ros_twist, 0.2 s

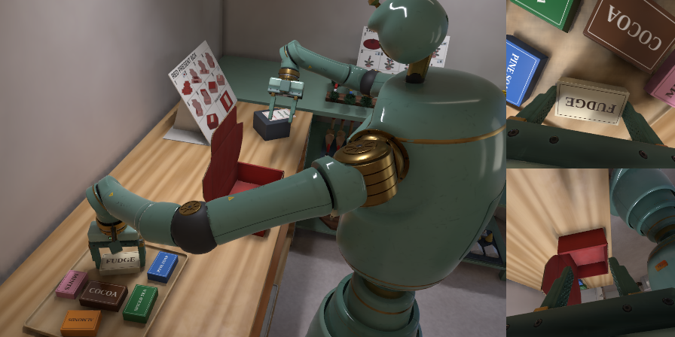R 478 -183 1001, -18 54 -82, -94 -33 -1, 55. L 554 440 822, 0 -1 -100, 76 64 -1, 95. Base. Camera -74 860 1597, 43 -70 -56, -83 -55 5

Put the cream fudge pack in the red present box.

right_twist: {linear: {x: 0.000, y: 0.000, z: 0.000}, angular: {x: 0.00, y: 0.00, z: 0.00}}
right_gripper: {position: 0.055}
left_twist: {linear: {x: 0.002, y: 0.000, z: 0.009}, angular: {x: 0.00, y: 0.00, z: 0.00}}
left_gripper: {position: 0.086}
cmd_vel: {linear: {x: 0.000, y: 0.000}, angular: {z: 0.00}}
